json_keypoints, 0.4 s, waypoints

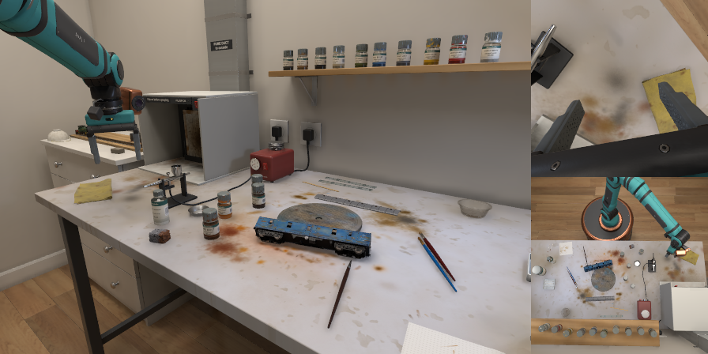R 738 7 133, 6 0 -100, -18 98 -1, 92. Camera -163 -304 332, 95 -9 -29, -11 -99 -2
{"arm": {"points": [730.3, 6.9, 253.1, 748.2, -48.1, 133.9, 727.7, 62.2, 132.8]}}

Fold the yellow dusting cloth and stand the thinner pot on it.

{"arm": {"points": [665.6, -142.3, 261.9, 680.2, -201.2, 144.1, 684.1, -89.1, 142.0]}}
